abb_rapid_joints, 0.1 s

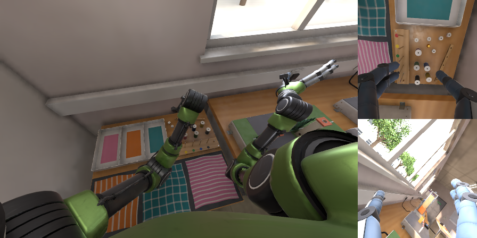R joints 48 14 136 15 -71 30, 463 -636 487, 49 -79 36, -68 -10 72, 126, tips 0 -75 146, 12 74 147, -12 74 147. L joints -48 29 110 -30 -107 -150, 469 -125 241, 0 0 -100, 100 0 0, 72, tips 0 46 145, 12 -44 147, -12 -44 147. Torso joints 599. Base. Head -10 55. Camera 104 -15 791, 56 -10 -82, -17 -98 0
T_ROB_R: MoveAbsJ [47.7,13.5,136.3,14.6,-71.4,29.5], vmax, fine, tool0;
T_ROB_R: g_MoveTo 126.1;
T_ROB_R: Set_thumb [0.0,-74.9,145.6];
T_ROB_R: Set_index [11.5,73.7,146.7];
T_ROB_R: Set_middle [-11.5,73.7,146.7];
T_ROB_L: MoveAbsJ [-47.5,29.2,110.4,-29.9,-107.4,-149.8], vmax, fine, tool0;
T_ROB_L: g_MoveTo 72.4;
T_ROB_L: Set_thumb [0.0,45.6,145.5];
T_ROB_L: Set_index [11.5,-43.9,146.5];
T_ROB_L: Set_middle [-11.5,-43.9,146.5];
Set_torso [598.7];
Set_base [0.0,0.0,0.0];
Set_head [-10.0,55.1];

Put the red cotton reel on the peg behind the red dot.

T_ROB_R: MoveAbsJ [47.7,13.5,136.2,14.7,-71.4,29.5], vmax, fine, tool0;
T_ROB_R: Set_thumb [0.0,-74.8,145.6];
T_ROB_R: Set_index [11.5,73.6,146.8];
T_ROB_R: Set_middle [-11.5,73.6,146.8];
T_ROB_L: MoveAbsJ [-47.5,28.7,110.2,-29.8,-106.8,-149.5], vmax, fine, tool0;
T_ROB_L: g_MoveTo 70.6;
T_ROB_L: Set_thumb [0.0,45.4,145.5];
T_ROB_L: Set_index [11.5,-42.9,146.5];
T_ROB_L: Set_middle [-11.5,-42.9,146.5];
Set_base [0.0,-0.1,0.0];
